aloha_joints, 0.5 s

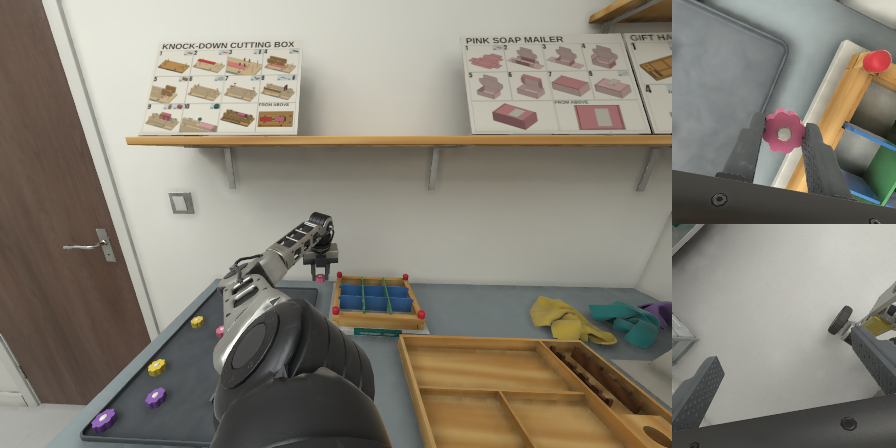R joints 145 54 -122 120 -52 115 -169, 272 -289 326, -32 -34 -88, -73 68 0, 110. L joints -50 60 75 69 -123 91 36, 121 767 118, 0 22 -98, 100 -4 0, 32. Torso joints 466. Base. Head 80 18. Camera 56 92 524, 17 94 -31, 98 -17 0
[-0.876, 1.055, 1.302, 1.205, -2.145, 1.593, 0.637, 0.29, 2.527, 0.934, -2.136, 2.099, -0.900, 2.016, -2.944, 1.00, 0.466, 0.000, 0.000, 0.000, 1.395, 0.312]

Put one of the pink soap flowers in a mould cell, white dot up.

[-0.712, 1.360, 0.874, 0.890, -1.900, 1.392, 0.516, 0.26, 2.527, 0.934, -2.136, 2.099, -0.900, 2.016, -2.944, 1.00, 0.466, 0.000, 0.000, 0.000, 1.394, 0.312]
